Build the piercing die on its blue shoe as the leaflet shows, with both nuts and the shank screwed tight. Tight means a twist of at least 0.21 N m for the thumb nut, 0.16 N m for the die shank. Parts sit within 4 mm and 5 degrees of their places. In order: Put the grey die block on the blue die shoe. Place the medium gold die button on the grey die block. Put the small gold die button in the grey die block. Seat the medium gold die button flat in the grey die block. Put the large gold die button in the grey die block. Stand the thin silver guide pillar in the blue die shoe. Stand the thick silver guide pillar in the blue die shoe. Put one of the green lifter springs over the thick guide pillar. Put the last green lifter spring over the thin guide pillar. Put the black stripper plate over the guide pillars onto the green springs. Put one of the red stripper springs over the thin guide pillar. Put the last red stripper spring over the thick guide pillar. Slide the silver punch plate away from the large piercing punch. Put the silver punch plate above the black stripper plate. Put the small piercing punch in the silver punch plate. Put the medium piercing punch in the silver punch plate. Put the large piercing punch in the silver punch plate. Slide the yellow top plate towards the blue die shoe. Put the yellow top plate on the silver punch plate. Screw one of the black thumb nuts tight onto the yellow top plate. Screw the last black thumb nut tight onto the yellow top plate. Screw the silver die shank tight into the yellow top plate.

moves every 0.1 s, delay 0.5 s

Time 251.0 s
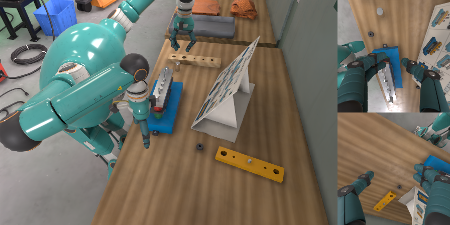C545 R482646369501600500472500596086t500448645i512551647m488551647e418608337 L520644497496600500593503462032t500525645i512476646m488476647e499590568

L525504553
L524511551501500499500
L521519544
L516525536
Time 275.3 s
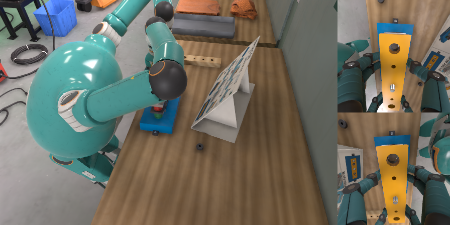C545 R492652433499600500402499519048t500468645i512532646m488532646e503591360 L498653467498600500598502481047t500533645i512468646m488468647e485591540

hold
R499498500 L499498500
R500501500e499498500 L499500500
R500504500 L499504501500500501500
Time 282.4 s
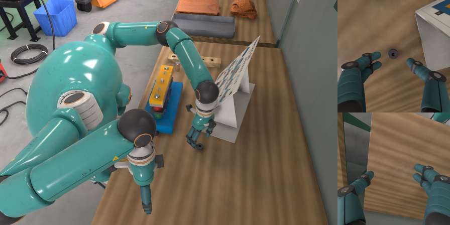C545 R489646321501600500487500599086t500448645i512551647m488551647e423616299 L533685391499600500578501563054t500536646i512465647m488465646e502610457

L500519500t500495500i500506500m500505500
L500513500t500495500i500506500m500505500
L500507500t500495500i500506500m500505500
Lt500495500i500506500m500505500
Lt500495500i500506500m500505500
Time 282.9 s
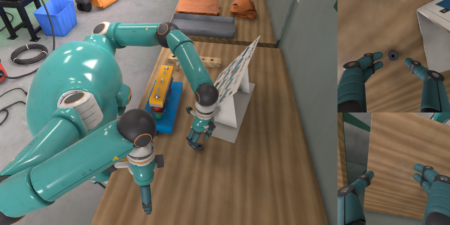C545 R489646321501600500487500599086t500448645i512551647m488551647e423616299 L533690391499600500578501563045t500532646i512470647m488470647e503614457

Lt500495500i500506500m500505500
Lt500495500i500506500m500505500
Lt500495500i500506500m500505500
Lt500499500i500501500m500505500
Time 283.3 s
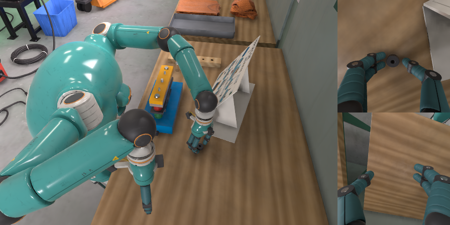C545 R489646321501600500487500599086t500448645i512551647m488551647e423616299 L533695391499600500578501563034t500527646i512476647m488475647e503616456

Lt500494498i500506498m500504499
Lt500481492i500516494m500513495
Lt500470484i500524489m500521490
Lt500476489i500519492m500517493
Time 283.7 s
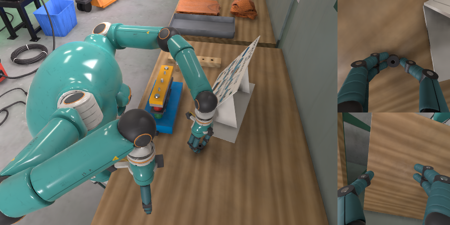C545 R489646321501600500487500599086t500448645i512551647m488551647e423616299 L533695391499600500578501563022t500521646i512482647m488481647e503616456

Li500520491m500517493
hold
hold
L499495500
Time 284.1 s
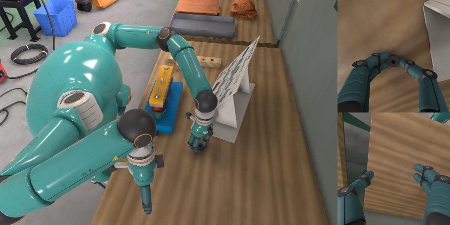C545 R489646321501600500487500599086t500448645i512551647m488551647e423616299 L533695391499600500578501563019t500519645i512484647m488483646e503616456

L497489499
L489479498500498500500
L479471498500497500500
L468462498500496500500
L459456499500495500500
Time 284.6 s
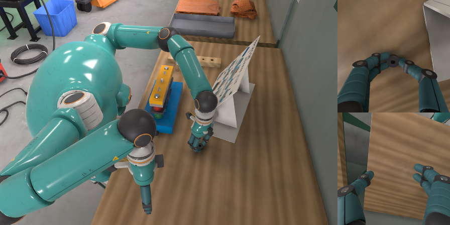C545 R489646321501600500487500599086t500448645i512551647m488551647e423616299 L533695391499600500578501563018t500518645i512484647m488483646e503615456

L452453503500493500500t500476489i500522491m500519493
L448453508500492501500t500473487i500524489m500521491
L451453516500491501500t500470484i500527487m500523489
L457454523500490501500t500469483m500525488
